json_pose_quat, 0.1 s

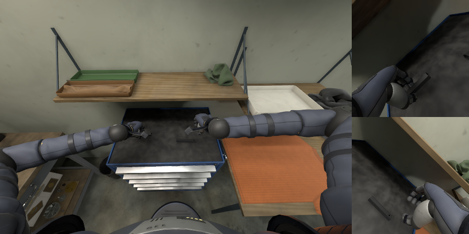R 495 -118 1140, 15 0 -99, 98 15 15, 34, tips 15 22 124, 21 72 125, 4 71 125, -13 72 122, -27 74 109. L 506 207 1061, 7 -1 -100, -99 11 -7, 14, tips 15 -31 125, 22 -60 125, 4 -60 126, -12 -57 121, -28 -57 109. Base. Head 0 49. Camera 128 0 1647, 66 0 -75, 0 -100 0
{"right": {"position": [0.495, -0.118, 1.140], "rotation": [0.056, 0.650, 0.757, 0.049], "gripper": 0.034, "thumb": [0.015, 0.022, 0.124], "index": [0.021, 0.072, 0.125], "middle": [0.004, 0.071, 0.125], "ring": [-0.013, 0.072, 0.122], "little": [-0.027, 0.074, 0.109]}, "left": {"position": [0.506, 0.207, 1.061], "rotation": [0.022, -0.665, 0.746, -0.024], "gripper": 0.014, "thumb": [0.015, -0.031, 0.125], "index": [0.022, -0.060, 0.125], "middle": [0.004, -0.060, 0.126], "ring": [-0.012, -0.057, 0.121], "little": [-0.028, -0.057, 0.109]}, "base": [0.000, 0.000, 0.000], "head": [0.001, 0.849]}

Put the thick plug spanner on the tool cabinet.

{"right": {"position": [0.489, -0.135, 1.181], "rotation": [0.063, 0.653, 0.753, 0.061]}, "left": {"position": [0.507, 0.192, 1.061], "gripper": 0.000, "thumb": [0.014, -0.053, 0.117], "index": [0.020, -0.049, 0.121], "middle": [0.004, -0.055, 0.123], "ring": [-0.012, -0.053, 0.119]}, "head": [0.001, 0.848]}
